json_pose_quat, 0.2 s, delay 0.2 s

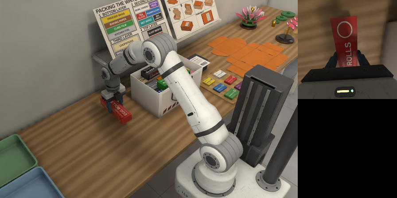R 79 -592 86, 0 1 -100, -100 6 0, 58. Base. Camera 620 241 986, -52 -55 -65, -73 68 0
{"arm": {"position": [0.079, -0.592, 0.086], "rotation": [0.002, -0.686, 0.728, 0.003], "gripper": 0.058}, "base": [0.000, 0.000, 0.000]}

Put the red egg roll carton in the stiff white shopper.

{"arm": {"position": [0.056, -0.557, 0.159], "rotation": [0.002, -0.591, 0.807, 0.001], "gripper": 0.050}}
